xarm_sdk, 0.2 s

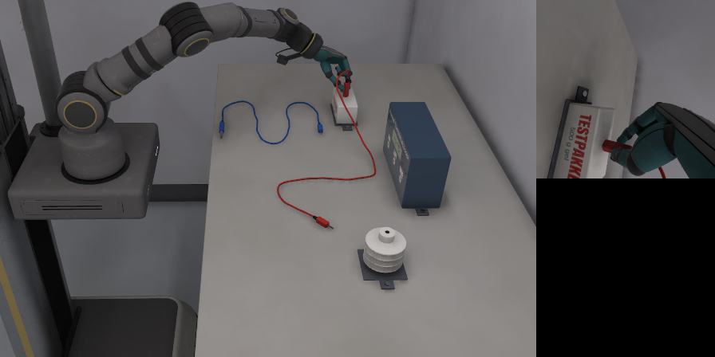R 639 225 80, 40 -55 -74, 82 57 2, 0, tips 13 30 103, 14 49 104, 5 38 53. Base. Camera 400 -1122 791, 3 80 -59, 100 -3 1
arm.set_servo_cartesian([638.7, 225.0, 80.2, 178.3, 42.5, 123.3])
arm.set_gripper_position(5)
arm.move_thumb(12.7, 30.4, 103.3)
arm.move_index(14.2, 49.2, 104.4)
arm.move_middle(5.5, 37.5, 52.8)
base.move(0.0, 0.0, 0.0)

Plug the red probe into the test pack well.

arm.set_servo_cartesian([638.6, 225.8, 81.4, 178.3, 42.5, 123.3])
arm.set_gripper_position(33)
arm.move_thumb(12.6, 28.4, 103.1)
arm.move_index(13.1, 52.1, 104.4)
arm.move_middle(5.5, 37.6, 52.7)
